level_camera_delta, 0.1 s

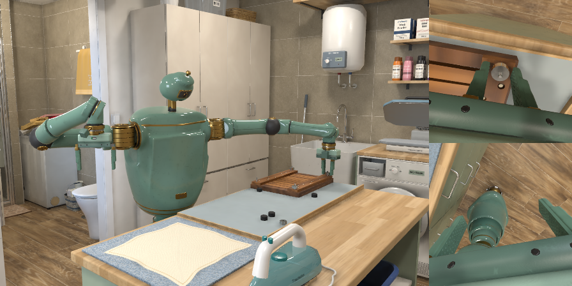R -430 285 1387, 0 100 0, -100 0 -10, 110. L 576 434 1942, 0 100 0, 73 0 -68, 33. Base. Camera 497, 0 14 99, 100 0 0

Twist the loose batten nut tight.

R500500500 L500500500500441500500 B500500500
